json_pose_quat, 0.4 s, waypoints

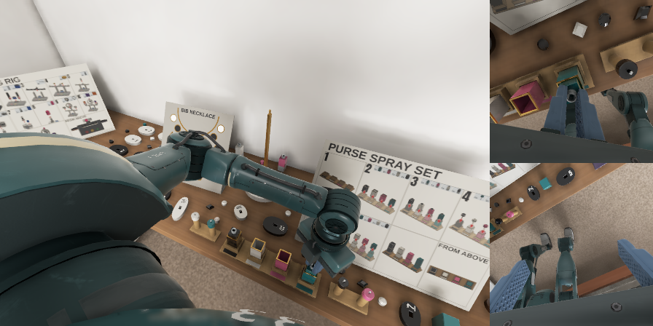R 373 -242 413, 0 0 -100, 0 -100 0, 110. L 382 102 88, 1 2 -100, -33 -95 -2, 12. Base. Head 42 42. Camera 91 56 627, 55 50 -67, 67 -74 0
{"right": {"position": [0.373, -0.242, 0.413], "rotation": [0.000, -1.000, 0.000, 0.000], "gripper": 0.110}, "left": {"position": [0.382, 0.102, 0.088], "rotation": [0.010, -0.986, 0.165, -0.001], "gripper": 0.012}, "base": [0.000, 0.000, 0.000], "head": [0.733, 0.733]}

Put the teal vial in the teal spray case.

{"left": {"position": [0.382, 0.102, 0.084], "rotation": [0.009, -0.986, 0.166, -0.002], "gripper": 0.000}, "head": [0.732, 0.733]}
